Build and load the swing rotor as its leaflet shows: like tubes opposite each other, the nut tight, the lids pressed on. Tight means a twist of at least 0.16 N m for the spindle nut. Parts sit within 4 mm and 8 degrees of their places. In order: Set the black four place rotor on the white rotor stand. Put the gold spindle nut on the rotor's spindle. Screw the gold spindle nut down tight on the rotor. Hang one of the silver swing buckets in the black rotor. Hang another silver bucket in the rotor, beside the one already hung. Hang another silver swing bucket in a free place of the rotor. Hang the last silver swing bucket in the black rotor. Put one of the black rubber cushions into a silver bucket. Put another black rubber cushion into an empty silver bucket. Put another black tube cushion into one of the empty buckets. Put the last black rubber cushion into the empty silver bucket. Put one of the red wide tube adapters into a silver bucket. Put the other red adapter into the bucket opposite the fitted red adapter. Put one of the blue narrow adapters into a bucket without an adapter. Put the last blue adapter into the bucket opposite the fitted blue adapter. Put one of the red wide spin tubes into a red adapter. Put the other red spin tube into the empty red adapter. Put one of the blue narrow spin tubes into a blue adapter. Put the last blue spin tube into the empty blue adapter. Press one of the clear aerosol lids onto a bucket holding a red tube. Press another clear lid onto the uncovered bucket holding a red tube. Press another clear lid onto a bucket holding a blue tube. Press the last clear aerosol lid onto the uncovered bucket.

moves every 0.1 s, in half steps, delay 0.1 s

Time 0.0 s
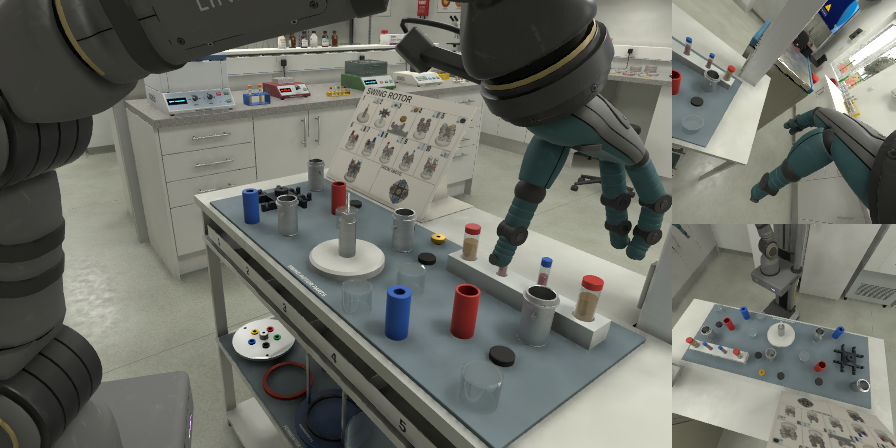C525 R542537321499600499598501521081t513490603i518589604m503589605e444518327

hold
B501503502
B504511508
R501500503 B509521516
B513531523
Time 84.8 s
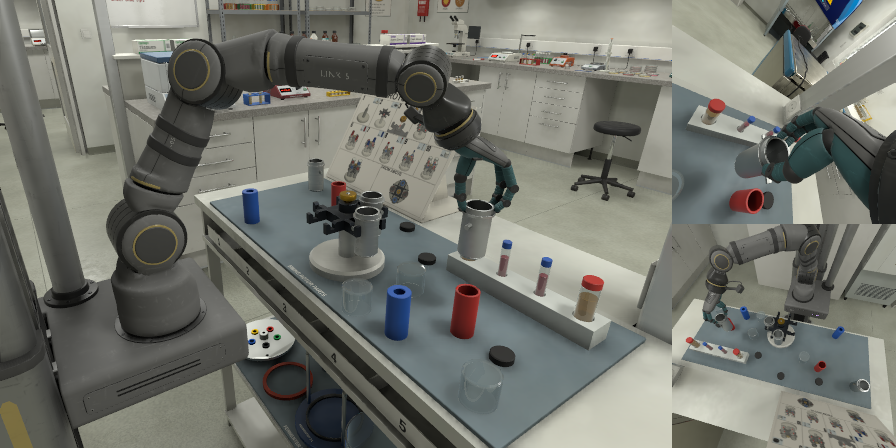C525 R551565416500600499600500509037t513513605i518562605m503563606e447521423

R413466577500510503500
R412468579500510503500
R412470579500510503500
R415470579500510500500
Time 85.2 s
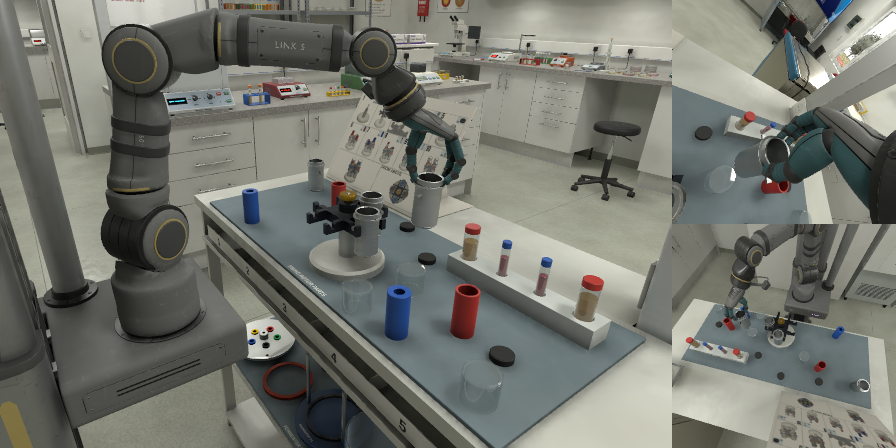C525 R535559430498600499600502503037t512513605i518562605m504564606e431516410

R415466579500510500500
R412464579500510500500
R412464579498510501500
R411468577498512501500
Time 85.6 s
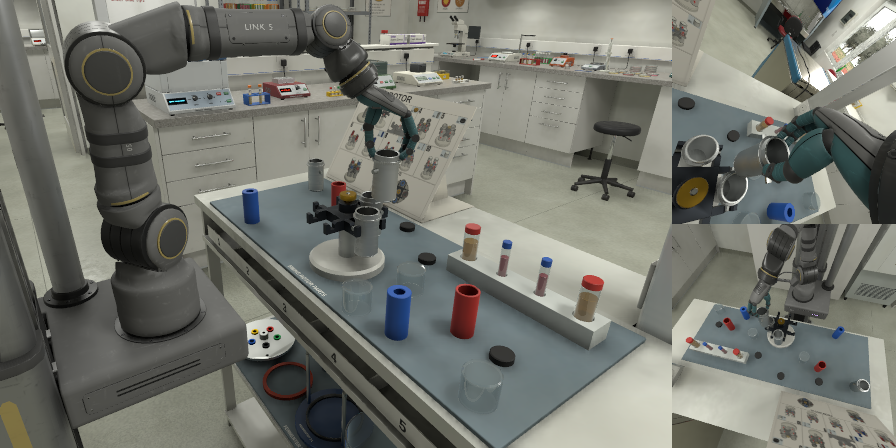C525 R518553445499600499600501496037t512513605i518562605m504563606e425517400

R412480579498512501500
R415496579501510502500
R427522566500510503500
R446548548500510503500
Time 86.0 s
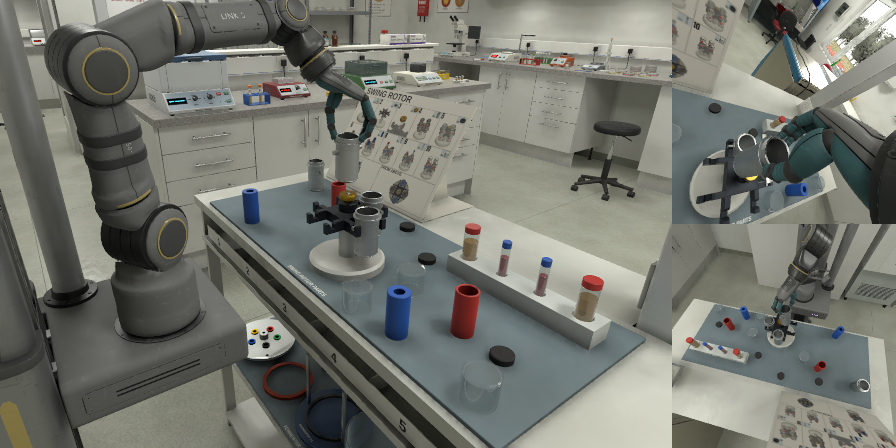C525 R502552458499600499599501489037t512513605i518562605m504563606e423517400

R469558528498508501500
R486554514500506500500
R495538507
hold
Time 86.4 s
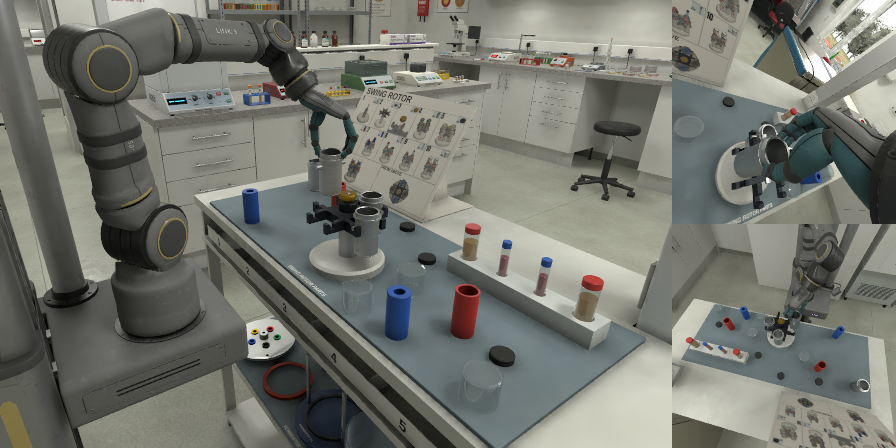C525 R498562462499600499599501484037t512513605i518562605m504563606e423517401

Rt503523495m500490497
hold
hold
R502504499494498499500
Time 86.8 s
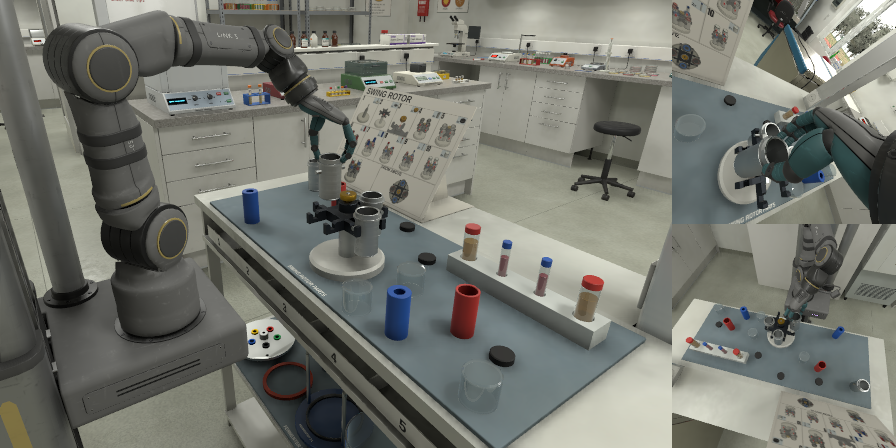C525 R498562462498600499599501484037t513513605i518562605m503563606e423517401

R504508499489496499500
R503518500489496499500
R503526500
R502536499
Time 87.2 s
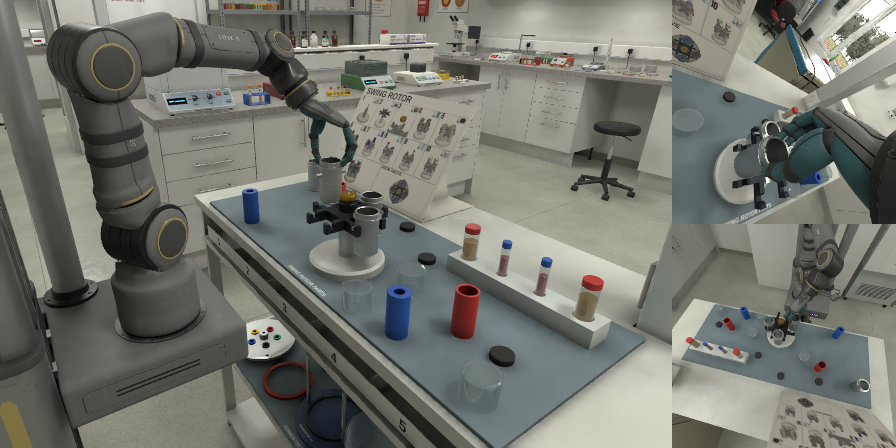C525 R498565462499600493599500486037t514513605i518562605m503563606e423517403

R502546499
R502550499
R502550499
R502542499
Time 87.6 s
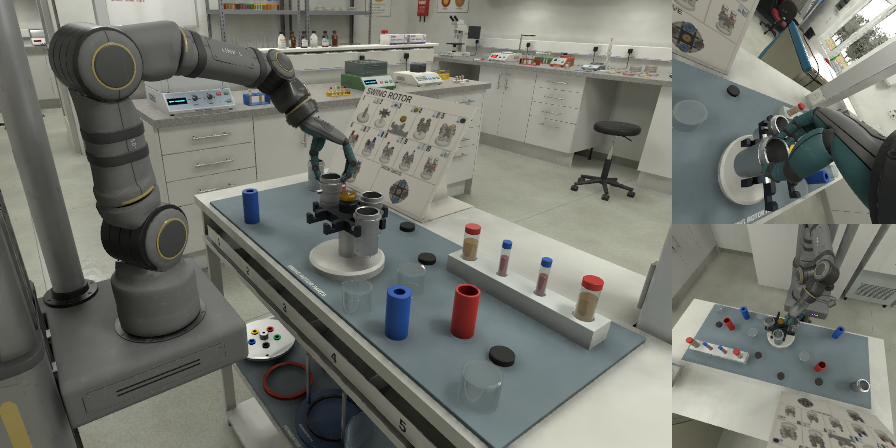C525 R498574462499600493599500486037t514513605i518562605m503563606e423517404

R502534499
R500524500
R501516502t501518497i499489498m501493498
R502512499t500506499i500496499m500498499
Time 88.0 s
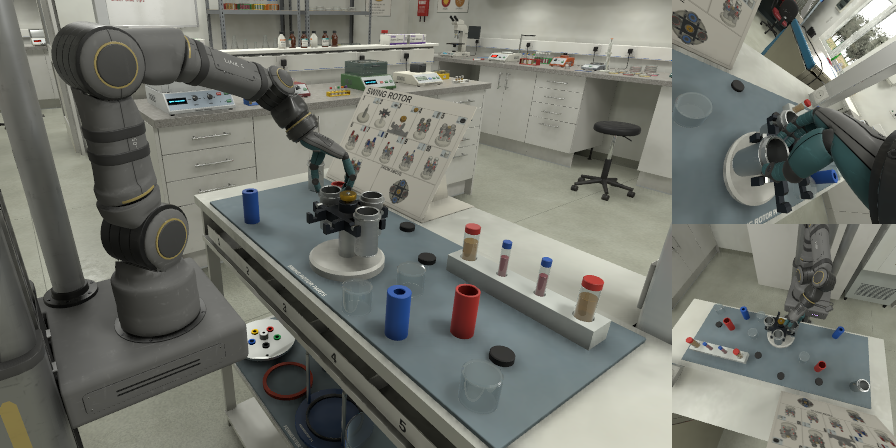C525 R498580462499600493599500486037t514513605i518562605m503563606e424517405

R503508500t500499500i500501500m500501500
Rt500499500i500501500m500502500
Rt500499500i500502500m500503500
R502502499t500498500i500503500m500503500
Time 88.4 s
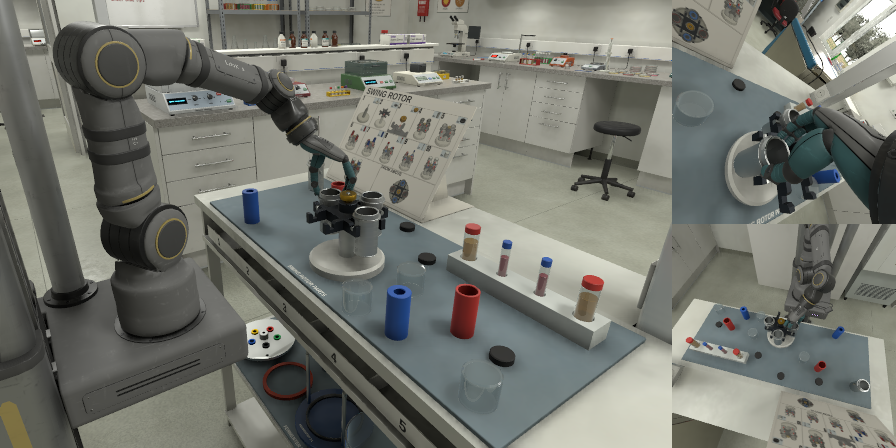C525 R498581462499600493599500486041t513511605i518564605m503565606e424516405

Rt500495500i500507500m500506500
Rt500491500i499512500m500509500
Rt500491500i499509500
Rt500497500i500504500
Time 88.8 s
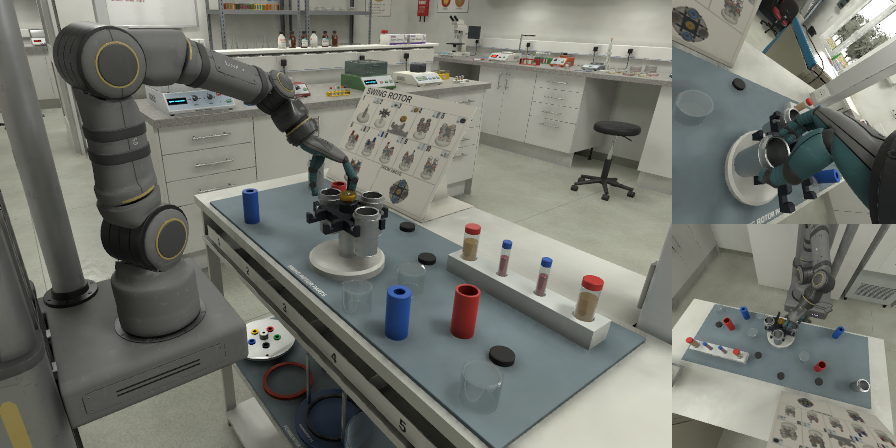C525 R498581462499600493599500486058t513503605i518574605m503573606e424516405

hold
R501484502t499502500i500499500m501500500
R502464506500498500500t499501500i499500500m501500500
R499458524500486500500i500501500
R495466548502472499500
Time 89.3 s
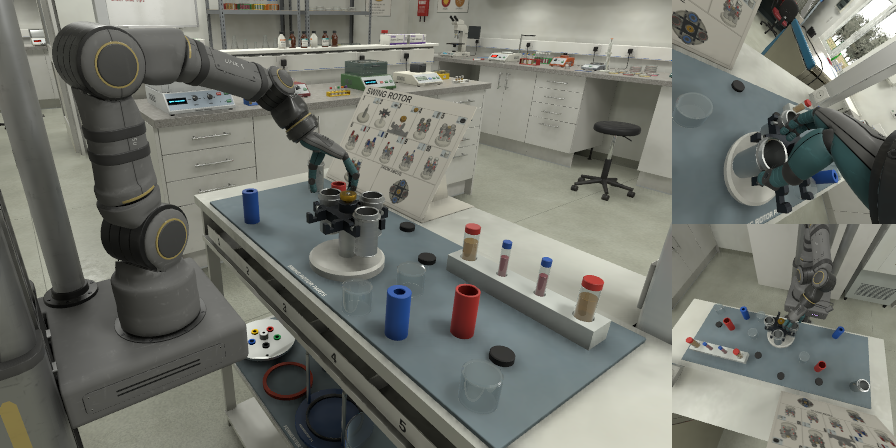C525 R498577463499600493599500487058t513504605i517575605m504575606e423517404

R492480570502462499500
R489490586501458502500
R489496591501458502500
R488500594503458500500
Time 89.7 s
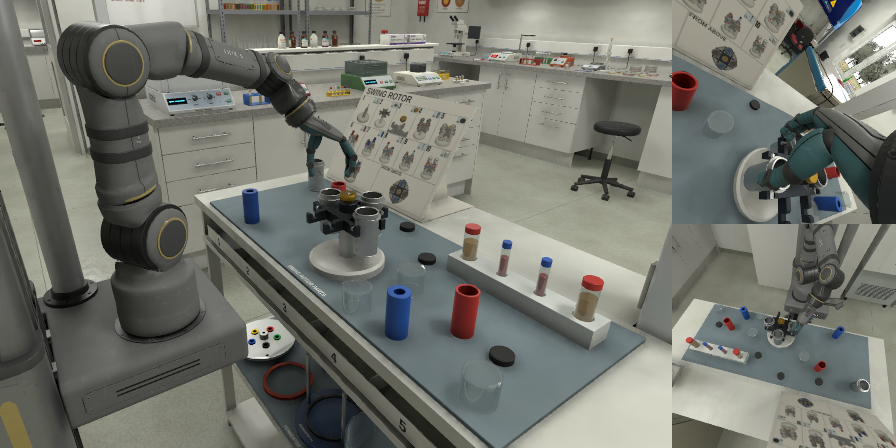C525 R496573477501600494599500511059t512504605i518575605m504575606e426516409

R490504593503458500500
R490506593503458500500
R488506594503458500500
R490506596503458500500
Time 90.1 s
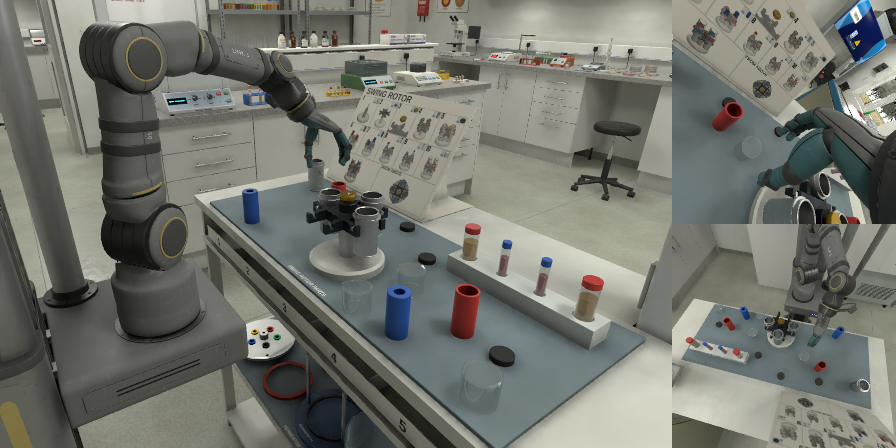C525 R494574494502600495593500538059t512504605i518575605m504575606e428516418

R490508596503458503500
R488508594503458503500
R487506595504458502500
R487506595503458500500
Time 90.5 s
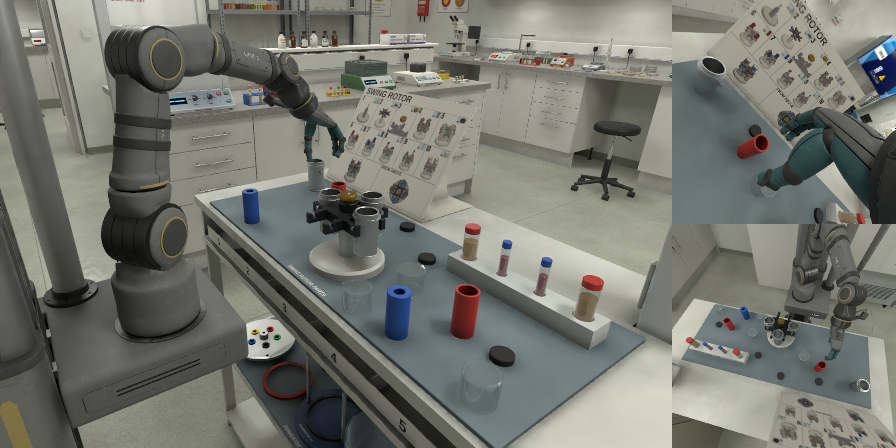C525 R491575513502600496579501561059t512504605i518575605m504575606e432518429

R488506594503458500500e519524565
R490508593501458502500
R488508594503458503500
R488508594503458503500
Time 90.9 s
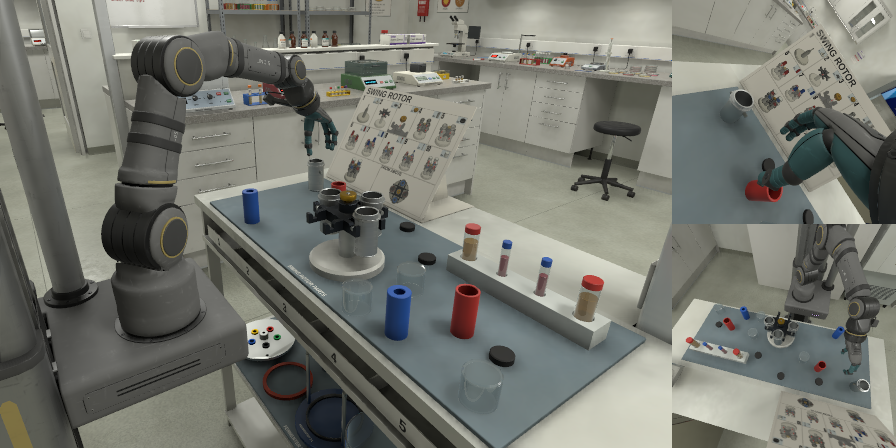C525 R488577531502600497560501580059t512504605i518575605m504575606e436524441

R491510587503458503500
R491512582501458502500
R492514570501458502500
R493516562503458503500
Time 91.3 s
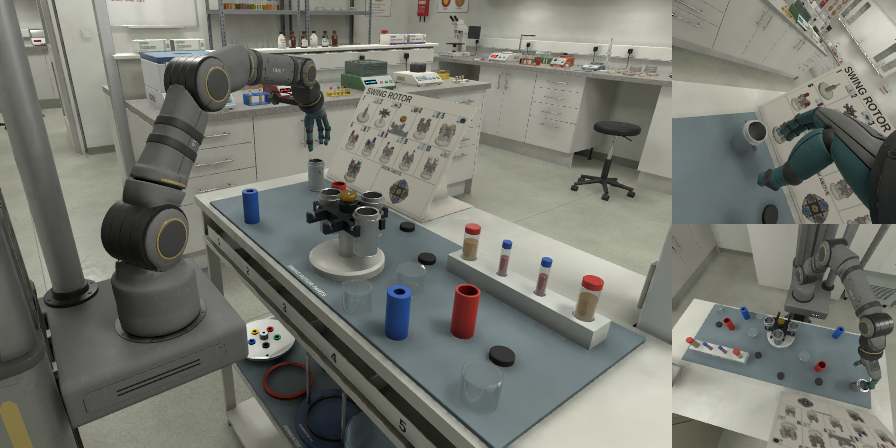C525 R485579548502600498536502593059t512504605i518575605m504575606e444534452

R496520547503464503500
R498524532504470502500
R501518517503480500500
hold
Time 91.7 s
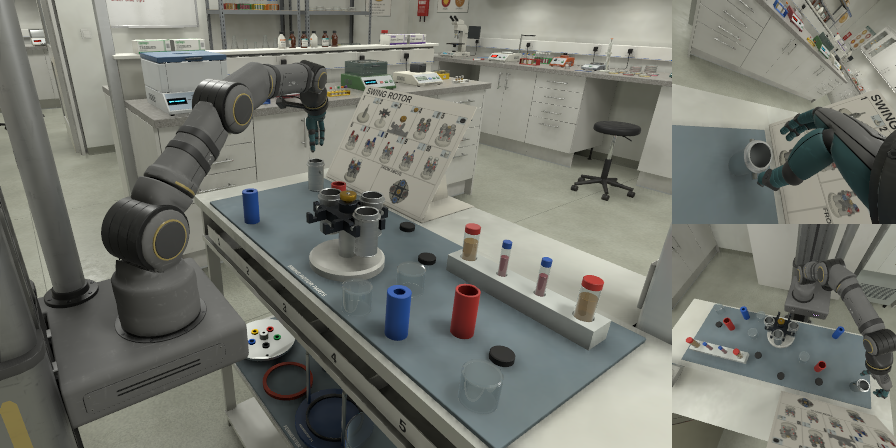C525 R484583556501600499514501599059t512504605i518575605m504575606e450542458

hold
R500500497
hold
hold
